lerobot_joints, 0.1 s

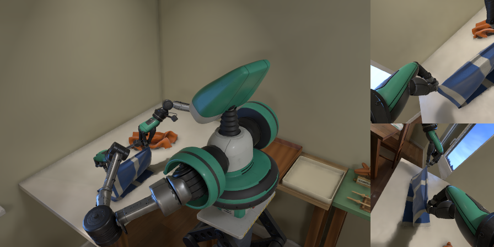R joints 59 42 -51 95 89 -64 -32, 525 -79 165, 4 15 -99, 33 93 16, 0, tips 14 43 125, 25 53 126, 5 47 126, -10 43 56, -22 42 51. L joints 60 59 -60 121 37 -68 54, 523 166 172, 18 -2 -98, -97 14 -18, 0, tips 15 -39 126, 24 -50 125, 8 -50 127, -10 -43 56, -22 -42 51. Torso joints 276. Base. Camera -424 848 1072, 52 -68 -51, -79 -61 0
{"right_j1.pos": 59.2, "right_j2.pos": 42.3, "right_j3.pos": -51.1, "right_j4.pos": 95.2, "right_j5.pos": 88.6, "right_j6.pos": -64.0, "right_j7.pos": -32.3, "right_grip.pos": 0, "right_thumb_x.pos": 14.2, "right_thumb_y.pos": 42.5, "right_thumb_z.pos": 125.4, "right_index_x.pos": 25.0, "right_index_y.pos": 52.6, "right_index_z.pos": 126.4, "right_middle_x.pos": 5.0, "right_middle_y.pos": 47.3, "right_middle_z.pos": 126.0, "right_ring_x.pos": -9.7, "right_ring_y.pos": 42.9, "right_ring_z.pos": 55.8, "right_little_x.pos": -21.8, "right_little_y.pos": 41.8, "right_little_z.pos": 50.9, "left_j1.pos": 59.8, "left_j2.pos": 58.5, "left_j3.pos": -59.9, "left_j4.pos": 121.4, "left_j5.pos": 37.4, "left_j6.pos": -67.6, "left_j7.pos": 53.8, "left_grip.pos": 0, "left_thumb_x.pos": 14.8, "left_thumb_y.pos": -38.6, "left_thumb_z.pos": 126.3, "left_index_x.pos": 24.3, "left_index_y.pos": -49.8, "left_index_z.pos": 125.4, "left_middle_x.pos": 8.3, "left_middle_y.pos": -49.5, "left_middle_z.pos": 126.8, "left_ring_x.pos": -9.7, "left_ring_y.pos": -43.3, "left_ring_z.pos": 55.7, "left_little_x.pos": -21.8, "left_little_y.pos": -41.9, "left_little_z.pos": 51.1, "t1.pos": 275.9, "forward.pos": 0.0, "left.pos": 0.0, "turn_left.pos": 0.0}

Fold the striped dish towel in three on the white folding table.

{"right_j1.pos": 61.9, "right_j2.pos": 39.5, "right_j3.pos": -51.1, "right_j4.pos": 90.5, "right_j5.pos": 88.8, "right_j6.pos": -65.8, "right_j7.pos": -33.9, "right_grip.pos": 0, "right_thumb_x.pos": 16.4, "right_thumb_y.pos": 64.0, "right_thumb_z.pos": 117.2, "right_index_x.pos": 20.4, "right_index_y.pos": 38.6, "right_index_z.pos": 120.8, "right_middle_x.pos": 5.0, "right_middle_y.pos": 37.9, "right_middle_z.pos": 120.7, "right_ring_x.pos": -9.8, "right_ring_y.pos": 42.5, "right_ring_z.pos": 55.8, "right_little_x.pos": -21.5, "right_little_y.pos": 41.8, "right_little_z.pos": 50.9, "left_j1.pos": 61.7, "left_j2.pos": 55.9, "left_j3.pos": -59.4, "left_j4.pos": 117.2, "left_j5.pos": 38.9, "left_j6.pos": -67.7, "left_j7.pos": 51.1, "left_grip.pos": 0, "left_thumb_x.pos": 17.4, "left_thumb_y.pos": -63.9, "left_thumb_z.pos": 117.0, "left_index_x.pos": 21.5, "left_index_y.pos": -40.9, "left_index_z.pos": 121.6, "left_middle_x.pos": 5.5, "left_middle_y.pos": -39.0, "left_middle_z.pos": 121.0, "left_ring_x.pos": -9.8, "left_ring_y.pos": -43.5, "left_ring_z.pos": 55.5, "left_little_x.pos": -21.3, "left_little_y.pos": -41.1, "left_little_z.pos": 51.3, "t1.pos": 275.9, "forward.pos": -0.2, "left.pos": 0.0, "turn_left.pos": 0.0}
